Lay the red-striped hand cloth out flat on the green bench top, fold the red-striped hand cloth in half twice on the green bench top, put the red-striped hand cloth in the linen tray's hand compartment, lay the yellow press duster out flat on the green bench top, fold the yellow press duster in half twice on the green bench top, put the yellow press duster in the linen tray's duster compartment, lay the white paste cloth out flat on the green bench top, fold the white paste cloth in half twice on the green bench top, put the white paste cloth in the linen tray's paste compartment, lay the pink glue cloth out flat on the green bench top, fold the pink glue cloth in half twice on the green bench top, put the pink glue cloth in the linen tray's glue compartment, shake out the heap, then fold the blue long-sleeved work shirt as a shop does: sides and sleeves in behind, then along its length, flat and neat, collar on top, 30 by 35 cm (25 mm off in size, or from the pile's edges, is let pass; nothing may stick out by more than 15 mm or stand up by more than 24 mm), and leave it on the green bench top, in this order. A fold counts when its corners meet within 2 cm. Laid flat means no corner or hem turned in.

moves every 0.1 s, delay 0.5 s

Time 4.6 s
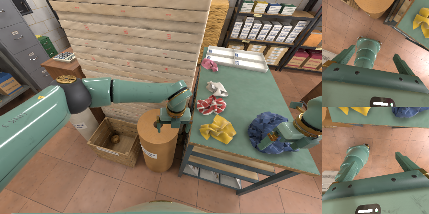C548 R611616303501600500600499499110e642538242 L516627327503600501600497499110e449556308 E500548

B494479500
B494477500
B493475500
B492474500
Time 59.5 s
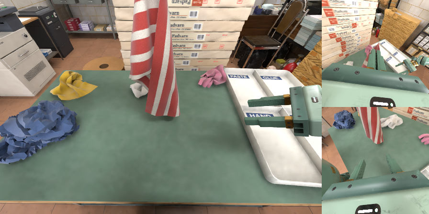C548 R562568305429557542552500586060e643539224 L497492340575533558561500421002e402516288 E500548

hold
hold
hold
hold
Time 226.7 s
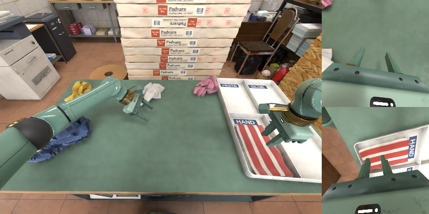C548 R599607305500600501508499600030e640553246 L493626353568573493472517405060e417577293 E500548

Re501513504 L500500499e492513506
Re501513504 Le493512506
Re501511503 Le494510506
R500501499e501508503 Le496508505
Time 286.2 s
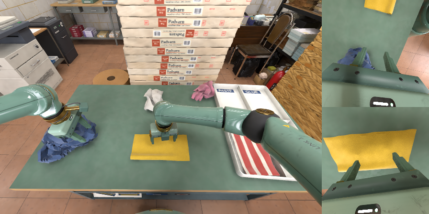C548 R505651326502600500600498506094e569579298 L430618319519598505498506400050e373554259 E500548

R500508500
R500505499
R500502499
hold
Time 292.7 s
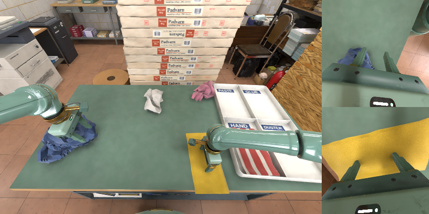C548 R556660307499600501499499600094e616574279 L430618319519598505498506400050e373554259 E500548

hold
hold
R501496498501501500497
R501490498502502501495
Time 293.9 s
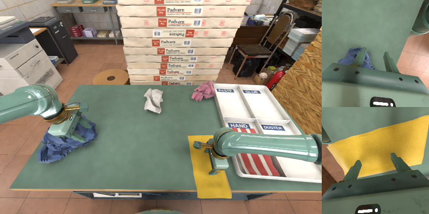C548 R558654302498600506502494600085e621571275 L430618319519598505498506400050e373554259 E500548

R500493476515499502500
R501494476515500502496
R499501478515499502500
R497509480514499502495
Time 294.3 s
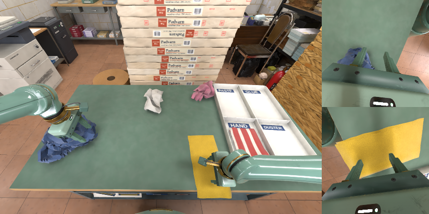C548 R558651292495596528501472596075e627572266 L430618319519598505498506400050e373554259 E500548

R496513481514499502500e495516487
R496514481514498502495
R496513482514498502500
R496511483513498502500
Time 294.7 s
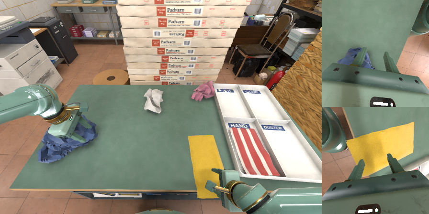C548 R558650280491586550502450587065e631576252 L430618319519598505498506400050e373554259 E500548

R497506489508499501500
hold
hold
hold
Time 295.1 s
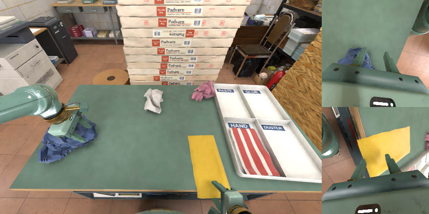C548 R557655273488576564502436576055e629581248 L430618319519598505498506400050e373554259 E500548

R503504502500500500504
R505509503
R506511504
R506511504
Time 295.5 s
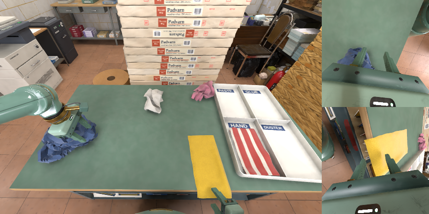C548 R556657270486569571502428570055e627586244 L430618319519598505498506400050e373554259 E500548

R504508506
R501505507
R500504509
R500503510500500500495
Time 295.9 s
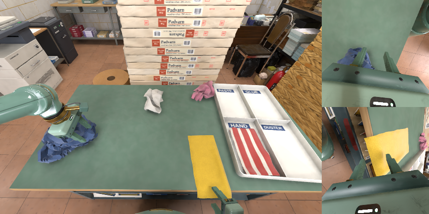C548 R557660271486569571502428570059e627586244 L430618319519598505498506400050e373554259 E500548

R500501511
R500499511500500500493
R500496506
R501493499500500500493
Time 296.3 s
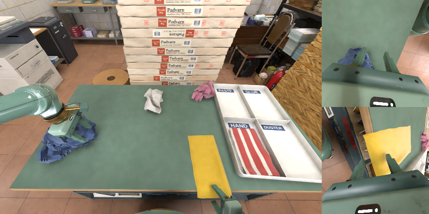C548 R558663274486569571502428570059e627586246 L430618319519598505498506400050e373554259 E500548

R501492494
R500492493500500500491
R500494496
R500496499500500500492
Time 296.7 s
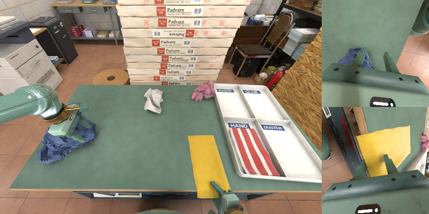C548 R558663278486569571502428570047e627586247 L430618319519598505498506400050e373554259 E500548

R500497500
R500497500e500499504
hold
hold
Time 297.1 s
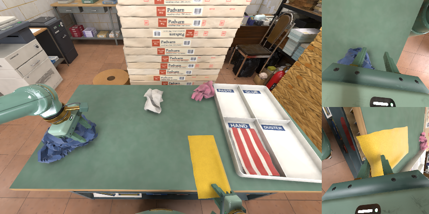C548 R558660276486569571502429570031e628584246 L430618319519598505498506400050e373554259 E500548

hold
R500499499500500500492
hold
hold
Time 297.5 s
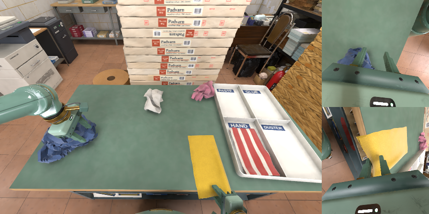C548 R559659276486569571502428570023e628583247 L430618319519598505498506400050e373554259 E500548

hold
R500500500500500500493
hold
hold
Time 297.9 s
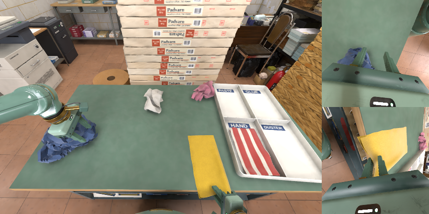C548 R559659276486569571502428570015e628583247 L430618319519598505498506400050e373554259 E500548

R500499499
R500499499500500500493
hold
R500500499
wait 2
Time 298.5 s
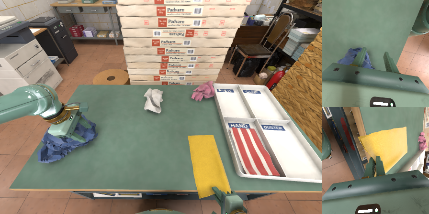C548 R559659276486569571502429570007e628583247 L430618319519598505498506400050e373554259 E500548

hold
hold
hold
R500493503496500500500
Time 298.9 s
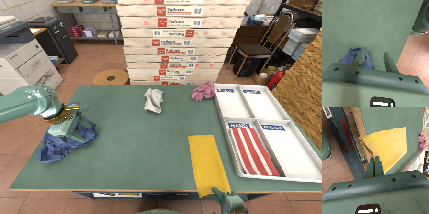C548 R559658275486569571502428570002e628583247 L430618319519598505498506400050e373554259 E500548

R500485506492500500500
R500481508490500500500
R500481508491500500500
R500482507491500500500
R500482507491500500500
R500484509490500500500
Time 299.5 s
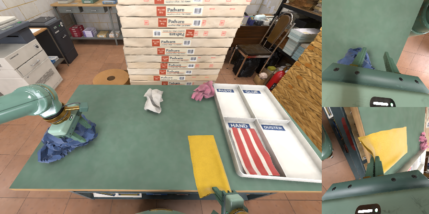C548 R558655277486573567502433574002e630580248 L430618319519598505498506400050e373554259 E500548

R499487512490500500500
R499488515490500500500
R500488515490500500500
R500488514490500500500
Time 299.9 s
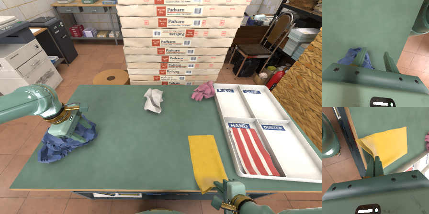C548 R559648279486581558502442581002e632575250 L430618319519598505498506400050e373554259 E500548

R499488515489500500500
R499490518488500500500
R500493522487500500500e495486522
R500494523487500500500
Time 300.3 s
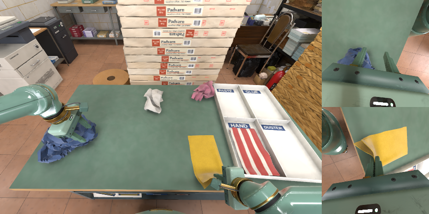C548 R558643285486588545502454589002e634570254 L430618319519598505498506400050e373554259 E500548

R500494523486500500500
R500494523486500500500
R500494523486500500500
R500498522487501500500
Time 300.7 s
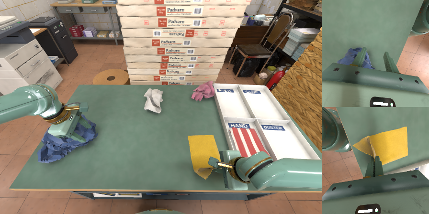C548 R558638292486594530502470595002e633565260 L430618319519598505498506400050e373554259 E500548

R500502520486501500500
R500505519486500500500
R499505519486500500500
R500505520486500500500
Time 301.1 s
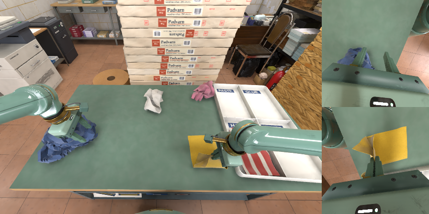C548 R558636303486598511501489599002e630560269 L430618319519598505498506400050e373554259 E500548

R500505520486500500500
R500507517487500500500
R500510515489500500500
R499511514489500500500
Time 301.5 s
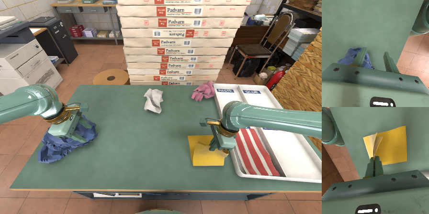C548 R558637312486599490502510599002e624559278 L430618319519598505498506400050e373554259 E500548

R499510514489500500500
R499510514489501500500
R500510514489501500500
R500511512491500500500
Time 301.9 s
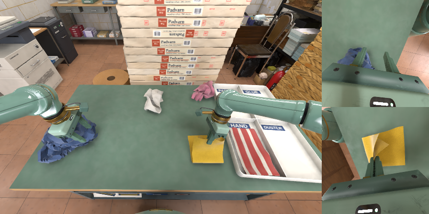C548 R558639320486595471502530595002e614561288 L430618319519598505498506400050e373554259 E500548

R500511510493500499500
R500511510494500499500
R500511510494500499500
R500507505
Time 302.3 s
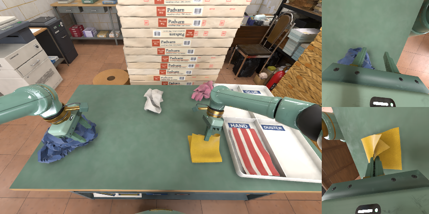C548 R558644327485587453502548588002e598567296 L430618319519598505498506400050e373554259 E500548

R500502501499500499500
hold
hold
hold
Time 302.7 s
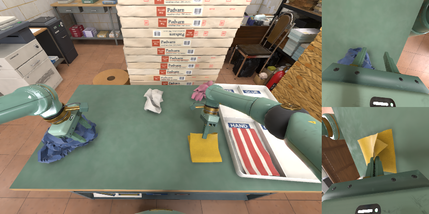C548 R557649331485582445502556583002e586571299 L430618319519598505498506400050e373554259 E500548

hold
hold
hold
hold
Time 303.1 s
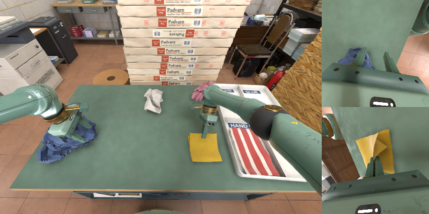C548 R557650332485581443502558582002e577573300 L430618319519598505498506400050e373554259 E500548

R500500501501500500514
R500500503502500500518
R500499504502500500500
R500499504502500500516
R500499505503500500500
R500498506504500500516
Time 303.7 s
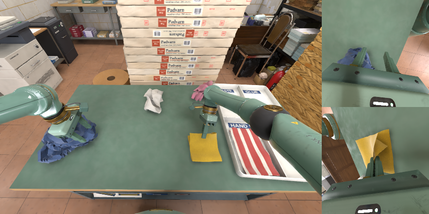C548 R557650332485581443502558582002e577573300 L430618319519598505498506400050e373554259 E500548

R501497507504500500500
R501496508504500500500
R500491507504500500500
R499486506505500500504
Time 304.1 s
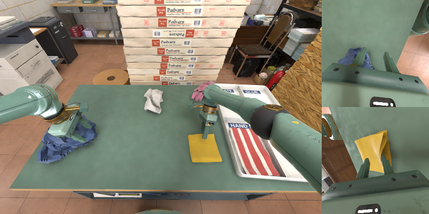C548 R557650333485582445502555583036e578573300 L430618319519598505498506400050e373554259 E500548

R500483505506500500500
R500482505507500500500
R500485502508500499500
R499487498510499499500
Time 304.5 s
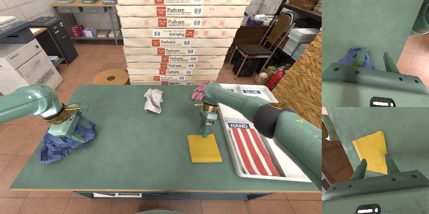C548 R557649336485585450502551586052e579571301 L430618319519598505498506400050e373554259 E500548

R499488496512499498500
R498487496513499498504
R498487495512499498500
R498487495511500498500
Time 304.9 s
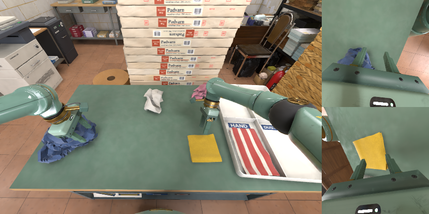C548 R557642339486590458502543590056e589566300 L430618319519598505498506400050e373554259 E500548

R499492497507500499500
hold
hold
hold
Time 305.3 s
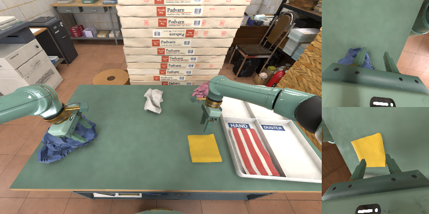C548 R557637338489596474502527596060e601561297 L430618319519598505498506400050e373554259 E500548

hold
hold
hold
R501508494502500499496
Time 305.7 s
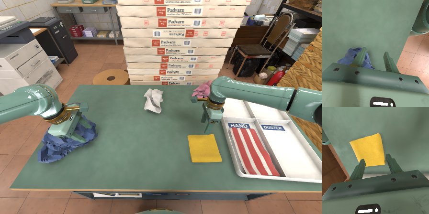C548 R556634336491598484502516599060e607558294 L430618319519598505498506400050e373554259 E500548

R502517489505500498492
R502520486506499497500
R502520487506499497497
R501520487506500497500
R501520487506500497496
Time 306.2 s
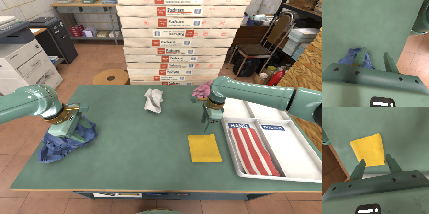C548 R556634336491598484502516599060e607558294 L430618319519598505498506400050e373554259 E500548

R502519487506500497500
R503519488505500498500
R502516492504500499500
R501512497
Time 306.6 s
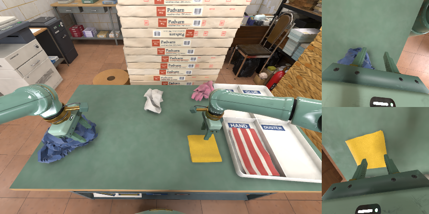C548 R557643331495600493502507600049e609561291 L430618319519598505498506400050e373554259 E500548

R501510499
R500509500
R500509500
R500510499
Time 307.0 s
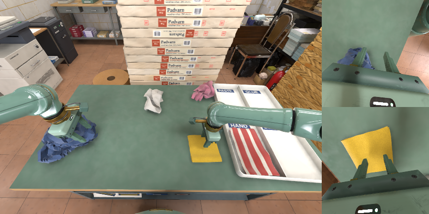C548 R558652326499600501502499600045e611566288 L430618319519598505498506400050e373554259 E500548

R501510499
R501509500
R500506500
hold
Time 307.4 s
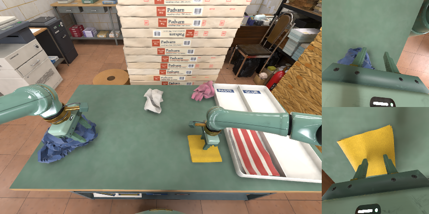C548 R558656326499600502502498600045e611568288 L430618319519598505498506400050e373554259 E500548

hold
hold
R501502497
R500502494
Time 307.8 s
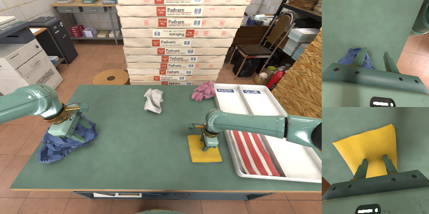C548 R558660326499600502502498600045e610570287 L430618319519598505498506400050e373554259 E500548

R500503493
R500503491
R500502487
R501502483
R501502481
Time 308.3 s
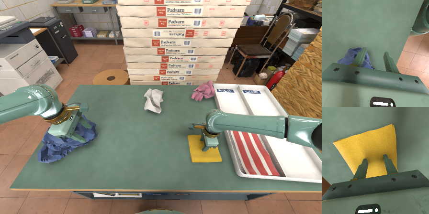C548 R558660325499600502502498600045e610570287 L430618319519598505498506400050e373554259 E500548

R500503480
R500503480
R501503480
R502503481499501500500
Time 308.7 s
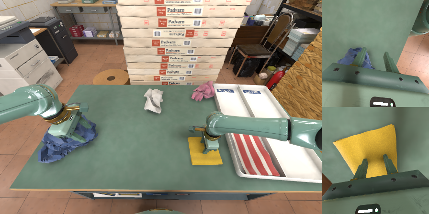C548 R558660322499600502502498600045e611570286 L430618319519598505498506400050e373554259 E500548

R501503481
R501503481
R500503480
R500503480
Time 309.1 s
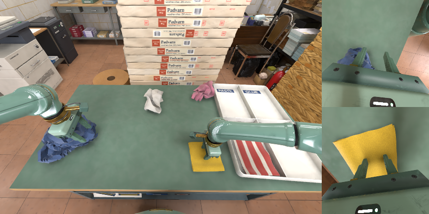C548 R558660314499600502502498600045e614570284 L430618319519598505498506400050e373554259 E500548

R501503481
R501503481
R501503481
R501503481499501500500
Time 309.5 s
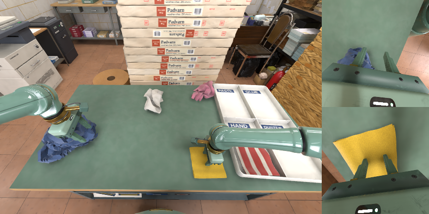C548 R558660307499600502503498600045e617571281 L430618319519598505498506400050e373554259 E500548

R501503482
R501503485
R501503488
R500503490
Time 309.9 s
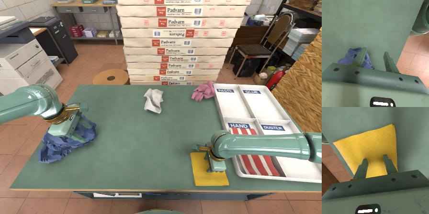C548 R558660299499600502503498600045e619571278 L430618319519598505498506400050e373554259 E500548

R500502491
R500502491
R501502492
R501502494
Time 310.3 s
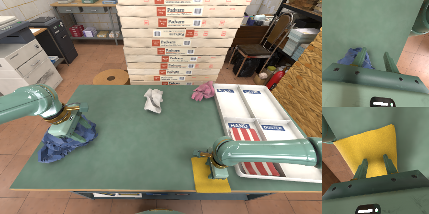C548 R558660294499600502504498600045e621572276 L430618319519598505498506400050e373554259 E500548

hold
hold
hold
R500495498501499500505
